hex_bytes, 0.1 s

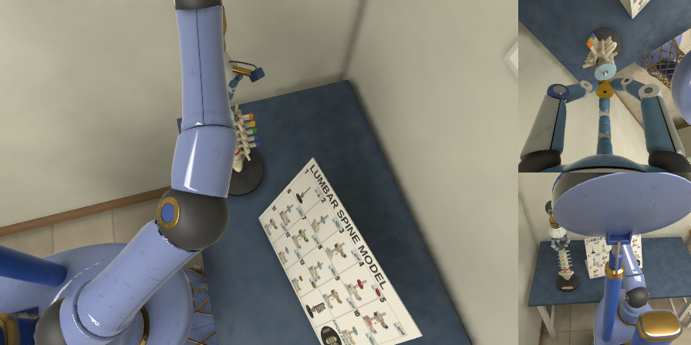R -104 625 465, 0 100 0, -77 1 -64, 23, tips 0 -19 146, 17 9 146, -17 10 145. Base. Camera 1001, -3 91 42, 100 3 0

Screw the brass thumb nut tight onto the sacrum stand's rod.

80A7F881A800800800F17800800800800800800800800800800800800
